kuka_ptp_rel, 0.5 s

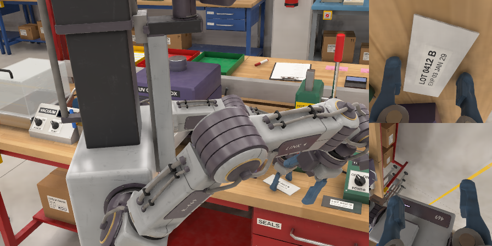R joints 147 16 33 86 6 -84 3, 372 -96 359, -37 36 -86, 19 -87 -45, 72. L joints 92 10 -19 43 -15 -53 -53, 488 376 13, -12 15 -98, -80 -60 0, 72. Torso joints 591. Base. Camera 121 -751 838, 3 89 -45, 100 -6 -5

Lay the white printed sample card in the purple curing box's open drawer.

R: PTP_REL {A1 0.10, A2 0.06, A3 -0.05, A4 0.15, A5 0.01, A6 0.01, A7 -0.01}
L: PTP_REL {A1 0.03, A2 -0.09, A3 -0.01, A4 0.17, A5 0.02, A6 0.00, A7 0.05}
L: GRIP(51.8)
